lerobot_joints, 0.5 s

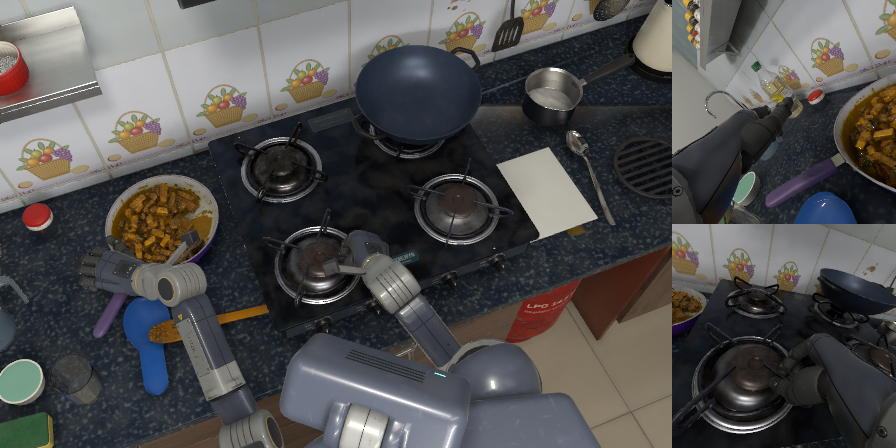R joints 41 21 -56 123 2 -89 53, 483 -153 142, 26 30 -92, 90 -43 11, 0, tips 23 41 124, 21 50 120, 5 44 116, -10 36 101, -21 41 98. L joints -28 37 29 82 -58 -66 41, 633 276 128, 29 30 -91, -64 -65 -42, 0, tips 65 -96 80, 23 -81 105, 4 -84 111, -14 -78 106, -32 -69 91. Torso joints 600. Base. Camera -138 82 1351, 50 -18 -85, -37 -93 -2
{"right_j1.pos": 41.5, "right_j2.pos": 21.1, "right_j3.pos": -55.6, "right_j4.pos": 123.1, "right_j5.pos": 1.7, "right_j6.pos": -88.6, "right_j7.pos": 52.7, "right_grip.pos": 0, "right_thumb_x.pos": 23.4, "right_thumb_y.pos": 41.0, "right_thumb_z.pos": 124.1, "right_index_x.pos": 20.6, "right_index_y.pos": 49.5, "right_index_z.pos": 120.1, "right_middle_x.pos": 4.8, "right_middle_y.pos": 44.4, "right_middle_z.pos": 115.9, "right_ring_x.pos": -10.0, "right_ring_y.pos": 36.2, "right_ring_z.pos": 101.4, "right_little_x.pos": -21.5, "right_little_y.pos": 41.3, "right_little_z.pos": 97.6, "left_j1.pos": -27.5, "left_j2.pos": 36.6, "left_j3.pos": 28.9, "left_j4.pos": 82.4, "left_j5.pos": -58.1, "left_j6.pos": -65.6, "left_j7.pos": 41.3, "left_grip.pos": 0, "left_thumb_x.pos": 64.5, "left_thumb_y.pos": -95.5, "left_thumb_z.pos": 79.7, "left_index_x.pos": 23.0, "left_index_y.pos": -80.7, "left_index_z.pos": 105.1, "left_middle_x.pos": 4.5, "left_middle_y.pos": -84.4, "left_middle_z.pos": 111.4, "left_ring_x.pos": -13.7, "left_ring_y.pos": -78.5, "left_ring_z.pos": 105.6, "left_little_x.pos": -32.0, "left_little_y.pos": -68.5, "left_little_z.pos": 90.9, "t1.pos": 599.8, "forward.pos": 0.0, "left.pos": 0.0, "turn_left.pos": 0.0}

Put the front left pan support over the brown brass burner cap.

{"right_j1.pos": 43.7, "right_j2.pos": 17.0, "right_j3.pos": -56.7, "right_j4.pos": 123.0, "right_j5.pos": -0.2, "right_j6.pos": -85.7, "right_j7.pos": 50.1, "right_grip.pos": 0, "right_thumb_x.pos": 24.0, "right_thumb_y.pos": 56.0, "right_thumb_z.pos": 118.1, "right_index_x.pos": 20.0, "right_index_y.pos": 39.6, "right_index_z.pos": 115.2, "right_middle_x.pos": 4.9, "right_middle_y.pos": 44.7, "right_middle_z.pos": 115.9, "right_ring_x.pos": -9.8, "right_ring_y.pos": 35.8, "right_ring_z.pos": 101.2, "right_little_x.pos": -21.1, "right_little_y.pos": 41.4, "right_little_z.pos": 97.4, "left_j1.pos": -27.5, "left_j2.pos": 36.6, "left_j3.pos": 28.9, "left_j4.pos": 82.4, "left_j5.pos": -58.1, "left_j6.pos": -65.6, "left_j7.pos": 41.3, "left_grip.pos": 0, "left_thumb_x.pos": 64.0, "left_thumb_y.pos": -96.3, "left_thumb_z.pos": 79.6, "left_index_x.pos": 22.9, "left_index_y.pos": -80.6, "left_index_z.pos": 105.1, "left_middle_x.pos": 4.4, "left_middle_y.pos": -84.5, "left_middle_z.pos": 111.3, "left_ring_x.pos": -13.7, "left_ring_y.pos": -78.3, "left_ring_z.pos": 105.6, "left_little_x.pos": -31.4, "left_little_y.pos": -69.0, "left_little_z.pos": 91.7, "t1.pos": 599.8, "forward.pos": -0.1, "left.pos": 0.0, "turn_left.pos": 0.0}
